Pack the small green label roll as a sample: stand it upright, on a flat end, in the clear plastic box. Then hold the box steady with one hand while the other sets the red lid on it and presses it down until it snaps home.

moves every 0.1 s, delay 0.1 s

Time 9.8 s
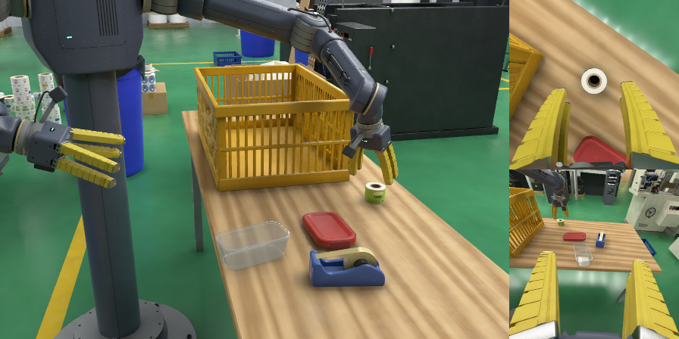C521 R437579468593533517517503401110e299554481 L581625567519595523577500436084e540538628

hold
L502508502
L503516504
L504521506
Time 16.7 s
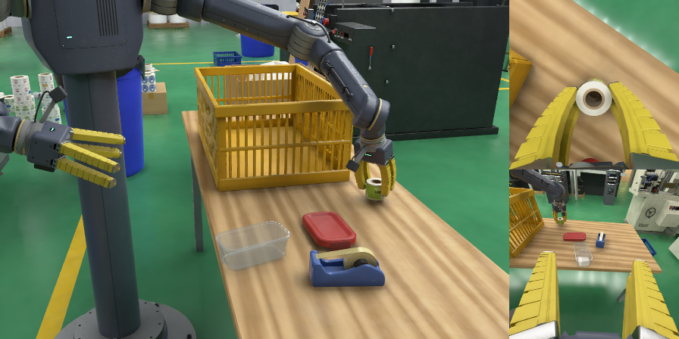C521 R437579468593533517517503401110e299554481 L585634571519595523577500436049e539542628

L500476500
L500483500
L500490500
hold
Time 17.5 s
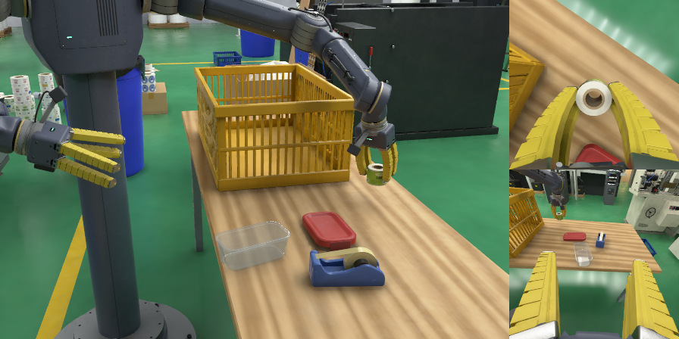C521 R437579468593533517517503401110e299554481 L584626571520595523575500434049e541538631

L481498483500512500500
L477497479500516500500e500497496
L474497477500517500500e500497494
L473497475500517500500
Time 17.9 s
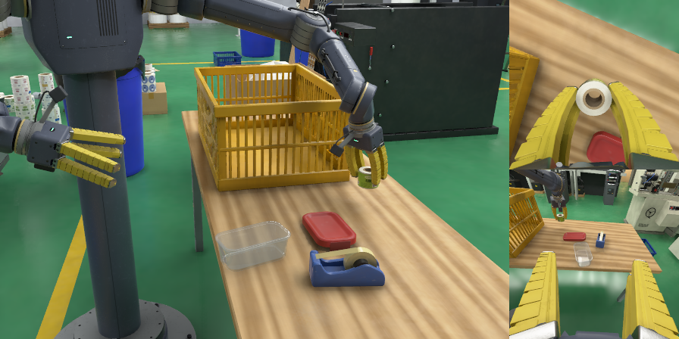C521 R437579468593533517517503401110e299554481 L574625562525595518559500419049e541537629

L473497475500518501500
L473497475500518501500
L473497476500518500500
L473498476500518500500
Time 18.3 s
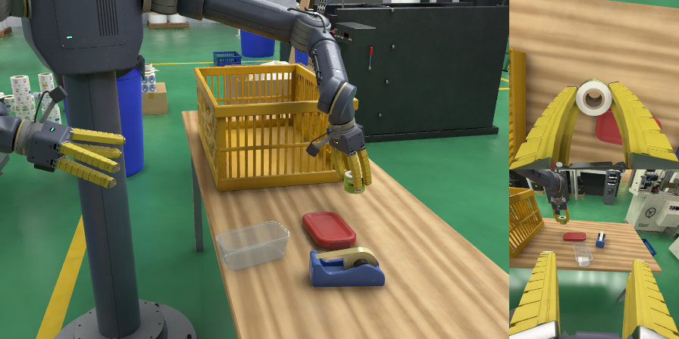C521 R437579468593533517517503401110e299554481 L563624551528595511535500406049e540538626

L473498476500518500500
L473497476500517501500
L473497476500517501500
L473497475499518500500
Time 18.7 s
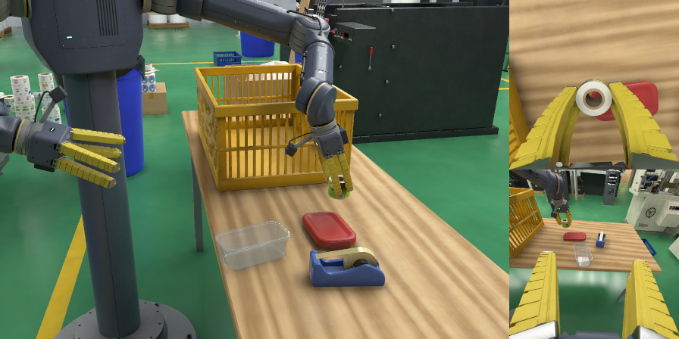C521 R437579468593533517517503401110e299554481 L551622540530595503509500400049e539539620

L473497476499518500500
L472498476500518500500
L473498476500518500500
L473497475500518500500e496500483
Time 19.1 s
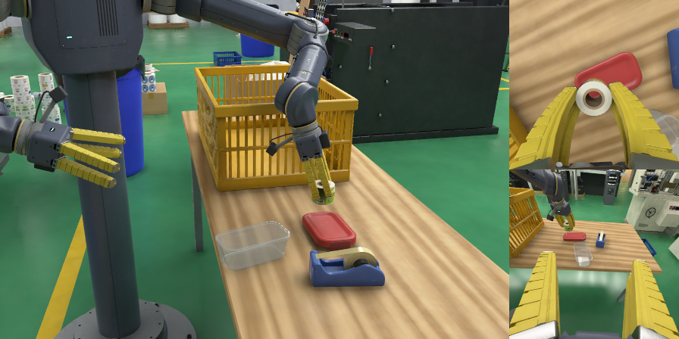C521 R437579468593533517517503401110e299554481 L539621530530595495481500402049e537541614

L473497476500517500500
L472497476500517500500
L473497476500518500500
L473497475499518501500
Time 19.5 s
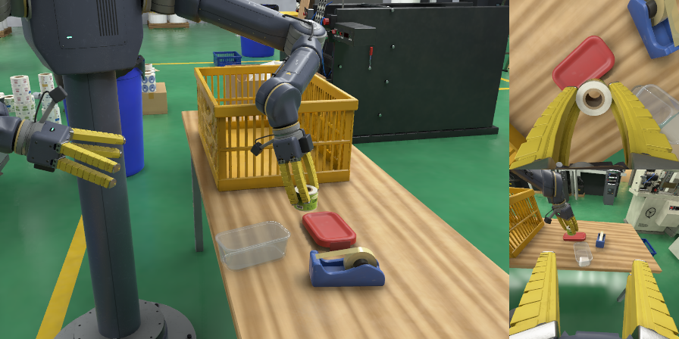C521 R437579468593533517517503401110e299554481 L527620519527595487456501410049e535542607

L473497475499518501500
L472497476500518500500
L472497476500518500500
L473497476500517500500
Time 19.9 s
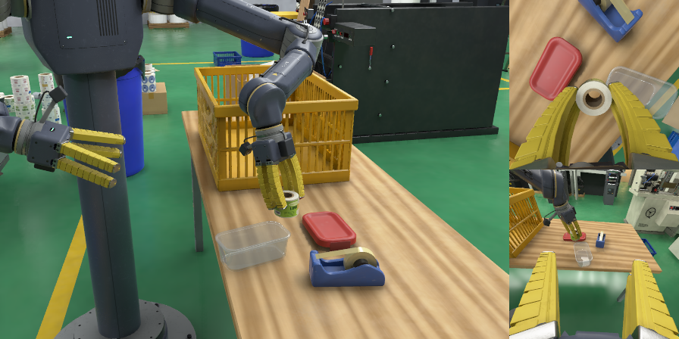C521 R437579468593533517517503401110e299554481 L515619508522595480433500425049e531544599

L473497476499517500500
L473497476499518500500
L474497478500517500500
L476498480500515500500
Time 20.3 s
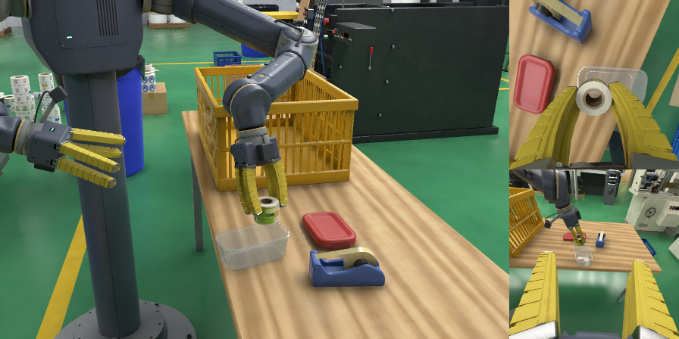C521 R437579468593533517517503401110e299554481 L504618498517595475416500445049e527545591

L484505486500510500500
L492511493500505500500
L497509497499502500500
hold
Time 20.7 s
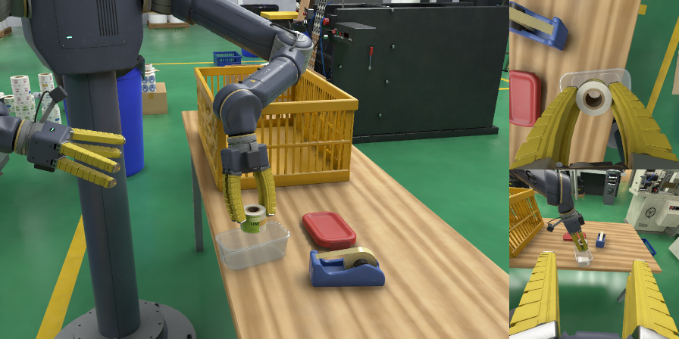C521 R437579468593533517517503401110e299554481 L499621494514595473411500454049e524547587

hold
hold
L500509501
L500519502
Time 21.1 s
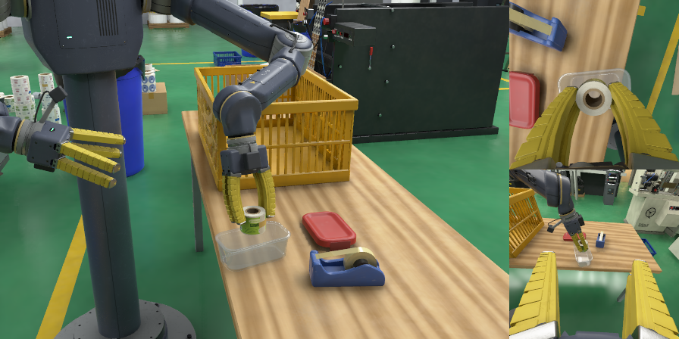C521 R437579468593533517517503401110e299554481 L499622494514595473411500454049e524548587

L500527502e494512500
L500528500
L499525500
L500519500
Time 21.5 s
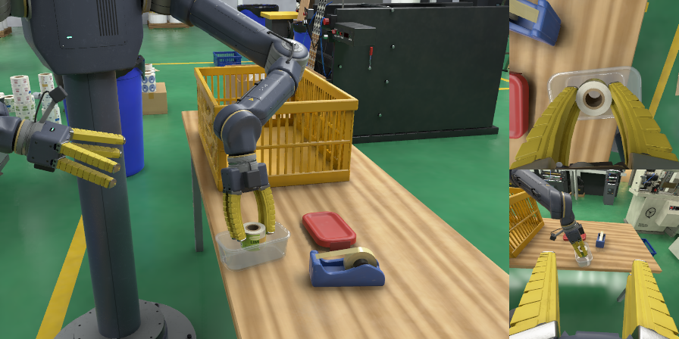C521 R437579468593533517516503401110e299554481 L499634494514595473411500454049e521554587

L500514500
L500511500500500500518
hold
hold
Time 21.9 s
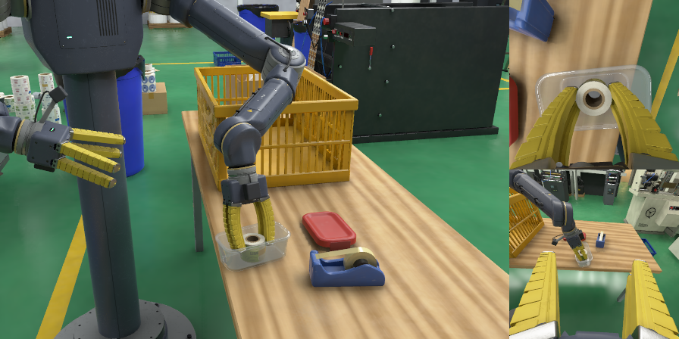C521 R437579468593533517517503401110e299554481 L499639494514595473411500454049e519557587

hold
L500501500
hold
hold
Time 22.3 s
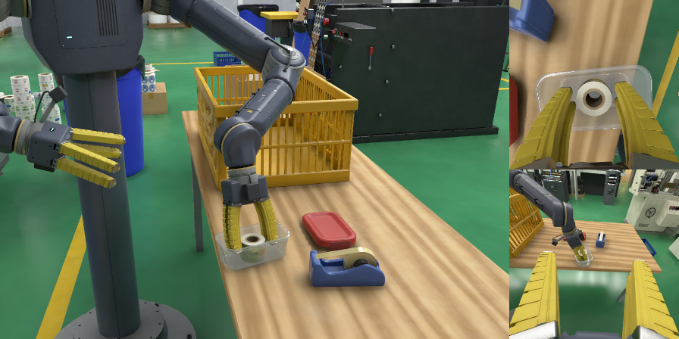C521 R437579468593533517517503401110e299554481 L499639494514595473411500454068e519557587

hold
R507510502500498500494 L498489503
R515521505500497500500 L497477507
R523532509500495499500 L499466511500501500500
R527539510500494499504 L502461514500502500540
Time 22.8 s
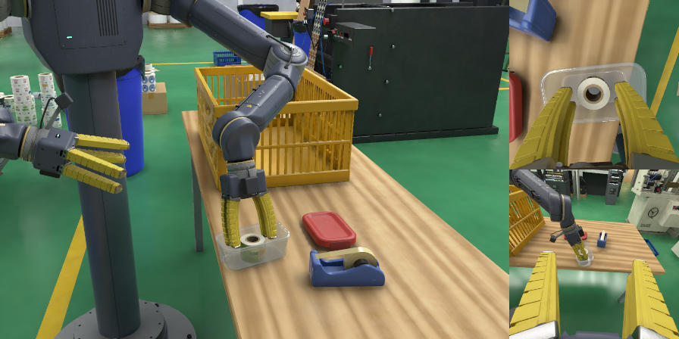C521 R442584470592533520520503402108e306561483 L498632496514595473411500454068e523552590

R530543511499494499500 L516465519501503501540
R531544511499494499500 L531475523501505501540
R531544511499494499500 L541486526501507500537
R531544511500493499500 L544494526501507500500
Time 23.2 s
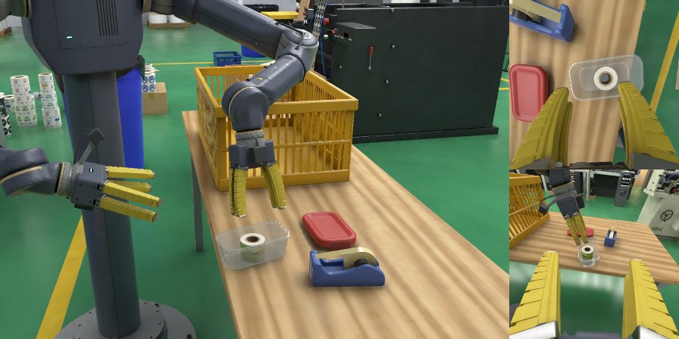C521 R455603475591531529530502405104e324576489 L507619505512595472408500460091e532544602

R531544510500494500500 L544501525501507501500
R531545511499494500500 L544507525500507501500e512494533
R530541510499494499500 L543513525500507500500
R527539510499494500500 L541517524500506500500
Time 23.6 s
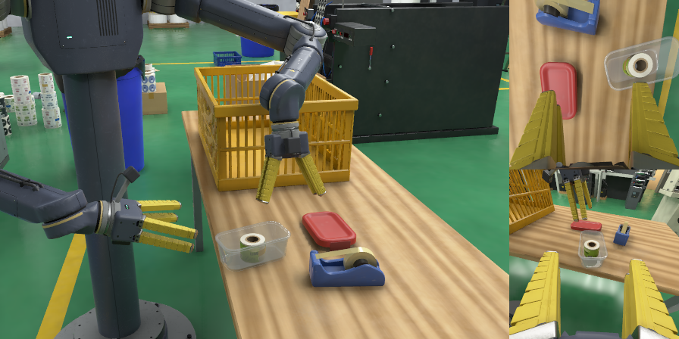C521 R468622479587529539540501409104e346585497 L526620516509596472405500470110e537542616

R521530507499496500500 L537521522500506500500
R515521505499498500500 L533521520500505500500
R507511502 L525517515500504500500
R502503500500500501500 L517512510
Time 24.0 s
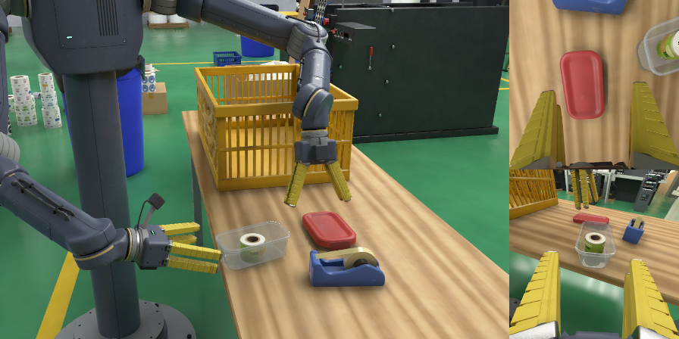C521 R476634482585528544546500411104e359586502 L541629525506596472402499478110e538545624

L508506505500501499500
hold
hold
L500500500
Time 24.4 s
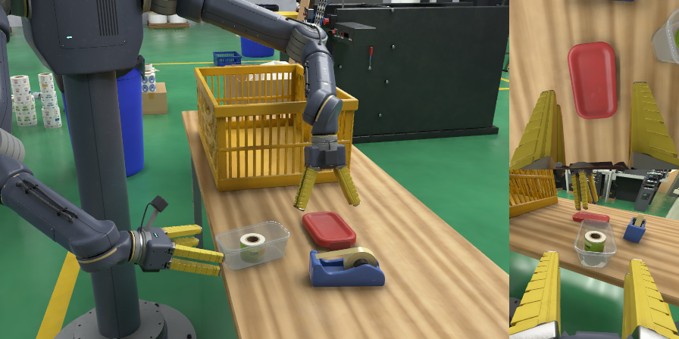C521 R476634482585529544546500411104e359586502 L545631527506596471402500480110e538545625

R501501500 L501502499
R507504503 L501511497
R513508506 L501520494
R517511508 L501523493
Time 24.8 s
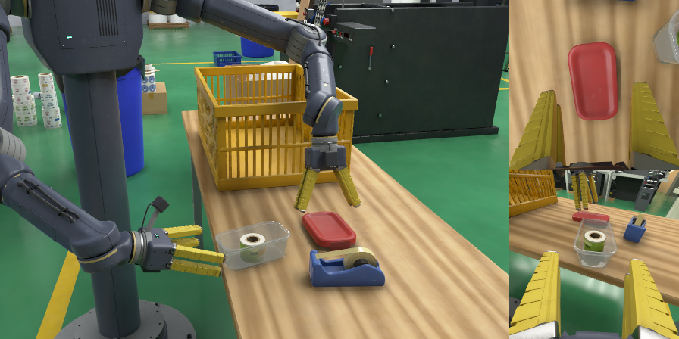C521 R478635483585529544546500411104e363586503 L545634526506596471402500480110e537548623

R517512508 L501521494
R515510507 L501517495
R512507506 L501513496500500500474
R510505505 L500508498
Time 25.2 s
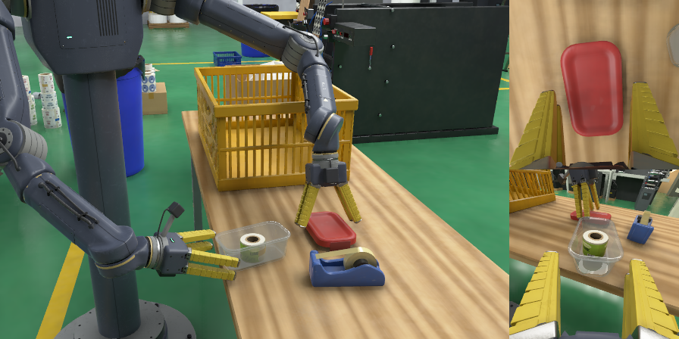C521 R485640486585529544546500411104e373585507 L545643524506596471402500480110e534552619

R509504505
hold
R502501500
hold
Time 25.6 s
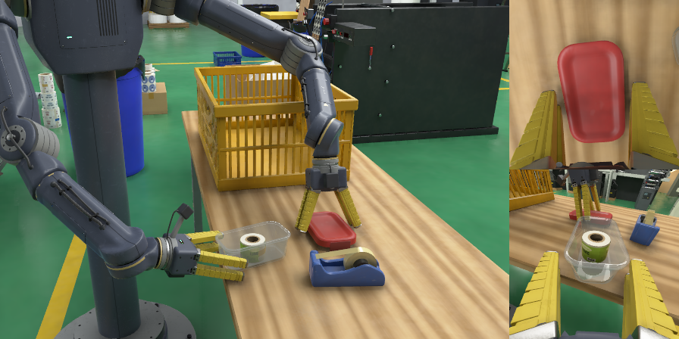C521 R488641488585529544546500411104e377584508 L545644523506596472402500480101e534553619

R501500500500500500462
hold
hold
hold
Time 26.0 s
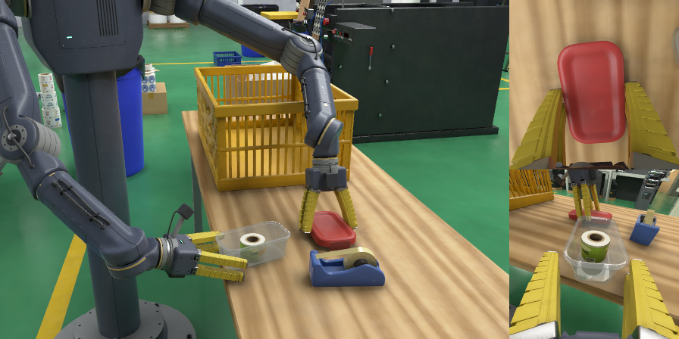C521 R488641488585529544546500411104e377584509 L545644523506596472402500480094e534553619

hold
hold
hold
hold
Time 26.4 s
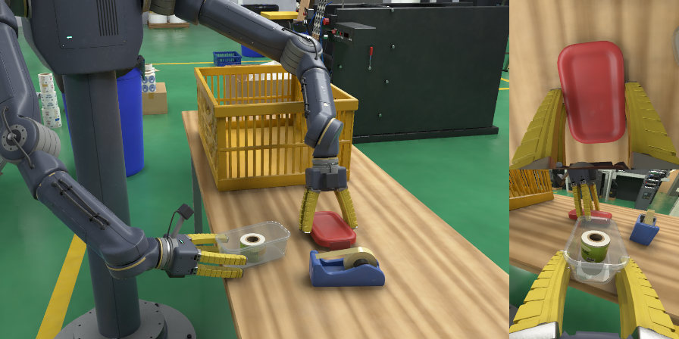C521 R488641488585529544546500411076e377584509 L545644523506596472402500480094e534553619

hold
hold
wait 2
L500498499
L500490499
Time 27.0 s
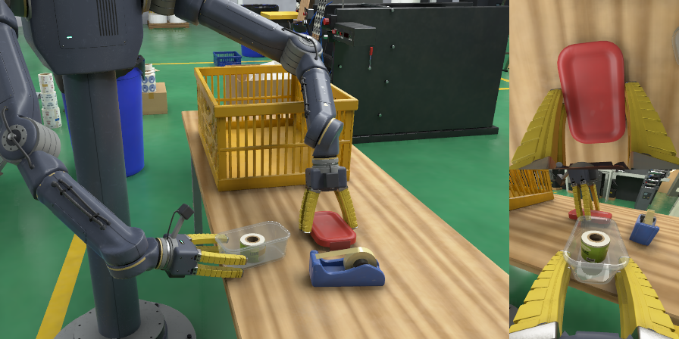C521 R488641488585529544546500411076e377584509 L545644523506596472402500480094e534553619

L500480500
L500472501
L500469500
L500473499e507483503
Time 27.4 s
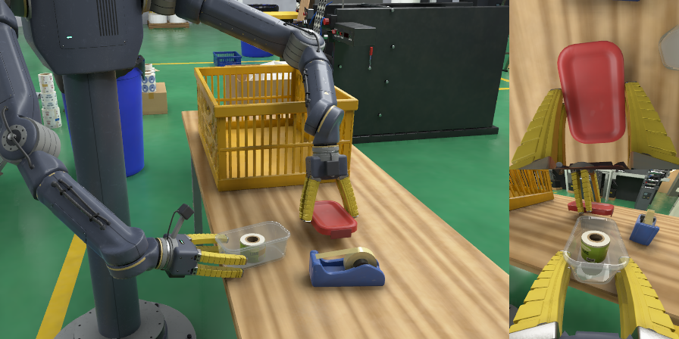C521 R488641488585529544546500411076e377584509 L545633523506596471402500480094e536547621

L500480500
L500490500
L500497500
hold
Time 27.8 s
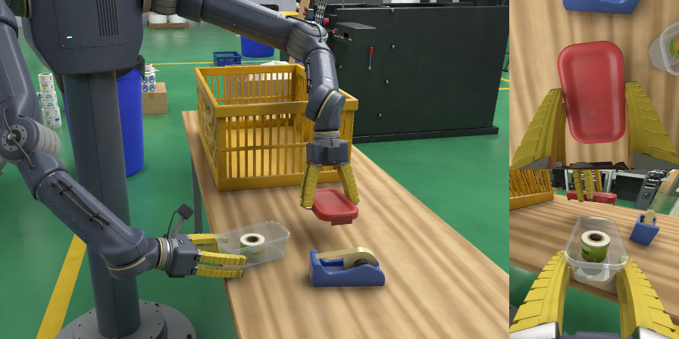C521 R488641488585529544546500411076e377584509 L545628523506596472402500480094e538544622

hold
L495500497500504500500
L489499493500508500500
L483498489500513500500
L480498487501516500500
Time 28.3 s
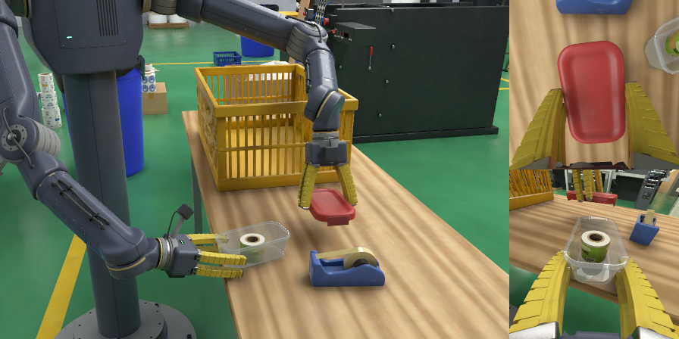C521 R488641488585529544546500411076e377584509 L542627521503596471401500488094e537544620

L478498486501517500500
L477498486501518500500
L477498486501518500500
L478497485501518500500
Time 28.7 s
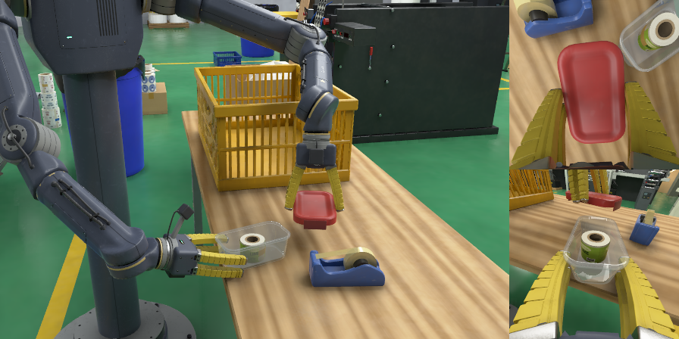C521 R488641488585529544546500411076e377584509 L533627515496596473401500515094e535545613

L477497485500518500500
L477497485500518500500
L478498486501518500500
L478498485501518500500
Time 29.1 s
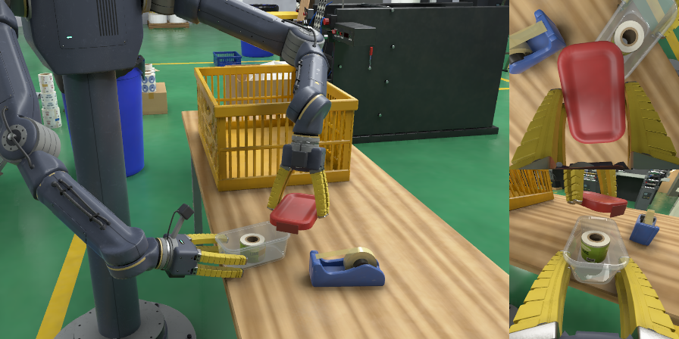C521 R488641488585529544546500411076e377584509 L523625509489596476409500541094e533546605

L477498486501518500500
L477497486500518499500
L477497486500518499500
L478498486501518499500
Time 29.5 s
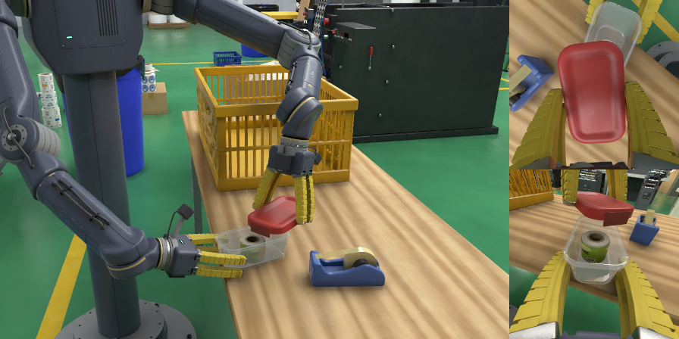C521 R488641488585529544546500411076e377584509 L513624502484597480424500565094e529547597

L477498485501518500500
L477498486500518500500
L479501487500517499500e488499478
L481505488501515499500
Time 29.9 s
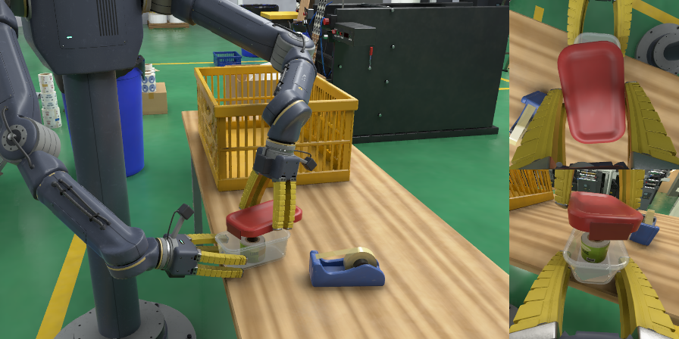C521 R488641488585529544546500411076e377584509 L503624496480597486444500583094e523547587

L488512492501509500500
L496517497500503500500
L500512500
hold
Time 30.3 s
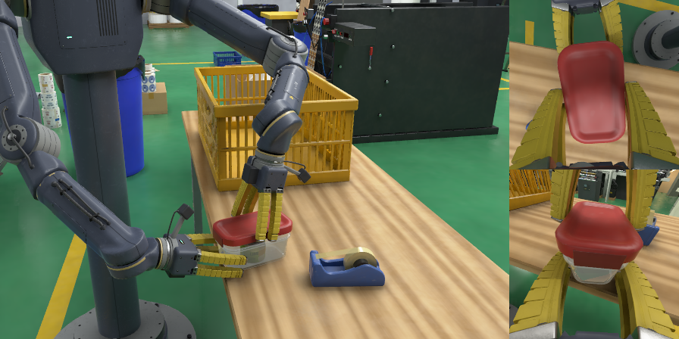C521 R488641488585529544546500411076e377584508 L499629493478597490454499589094e520550583

hold
L500503500
L499506500
L499507501
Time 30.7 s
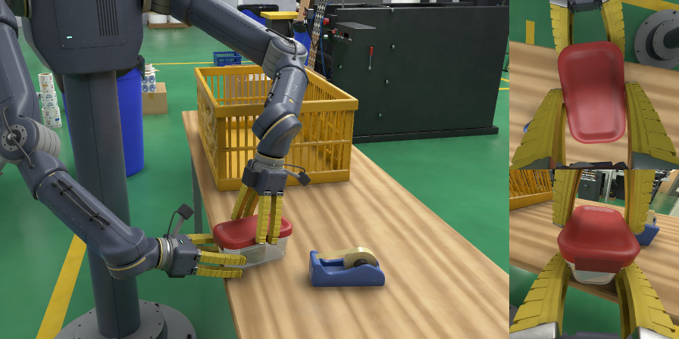C521 R488641488585529544546500411076e377584509 L499630493479597489454500589094e519551583

L500507501
L500507501500501500500
L501507501
L501508501
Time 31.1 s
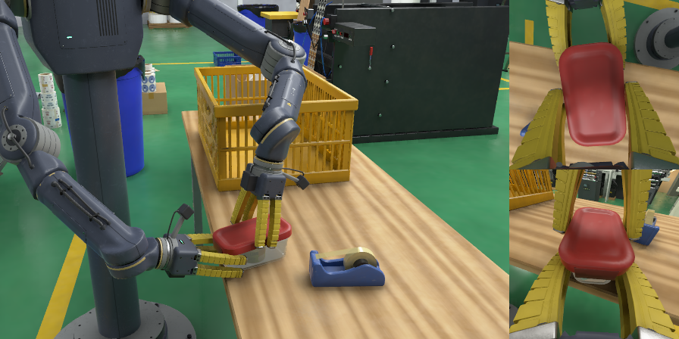C521 R488641488585529544546500411076e377584509 L499632493479597489454500589093e519552583

L501510501
L501511501
L501513501500500500500
hold
